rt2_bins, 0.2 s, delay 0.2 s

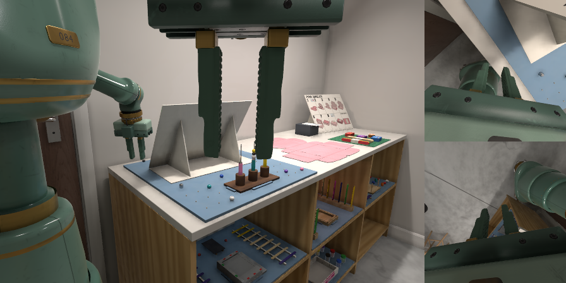R 416 -168 1103, 0 0 -100, -100 -8 0, 26. L 36 393 909, 0 14 -99, 100 1 0, 26. Base. Camera 430 -345 1142, -18 96 -23, 98 18 0

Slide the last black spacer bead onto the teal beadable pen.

0 128 128 128 128 128 128 196 108 154 122 130 129 154 195 128 128 128
